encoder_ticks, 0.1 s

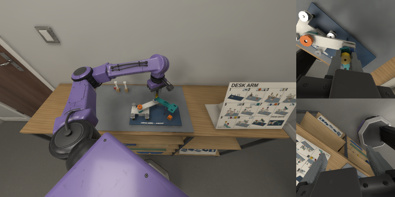R joints 160 73 46 117 68 131 -93, 391 -335 301, 0 0 -100, -99 10 0, 94. L joints 86 57 103 113 -46 -123 161, 461 218 162, 0 0 -100, 89 -46 0, 23. Torso joints 710. Base. Head 34 52. Camera 113 42 619, 52 34 -78, 56 -83 0
3869,2881,2570,3374,2822,3542,994,94,3022,2701,3214,3336,1525,650,3875,23,710,0,0,2048,2432,2636

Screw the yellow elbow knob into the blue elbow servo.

3868,2881,2570,3374,2823,3542,994,94,2994,2699,3237,3336,1515,641,3681,1,710,0,0,2048,2432,2635
